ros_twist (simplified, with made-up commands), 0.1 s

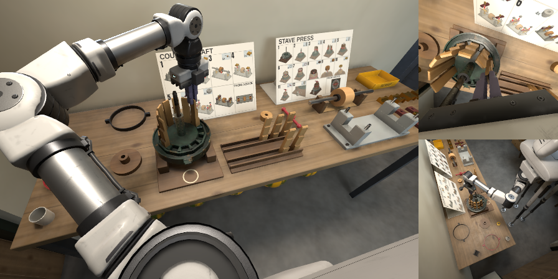R 730 -94 1053, 1 0 -100, 50 -87 0, 7. Base. Camera 245 -20 1416, 63 -17 -76, -26 -96 0

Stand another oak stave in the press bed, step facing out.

twist: {linear: {x: -0.001, y: -0.001, z: -0.023}, angular: {x: 0.00, y: 0.00, z: 0.00}}
gripper: {position: 0.000}
cmd_vel: {linear: {x: 0.000, y: 0.000}, angular: {z: 0.00}}
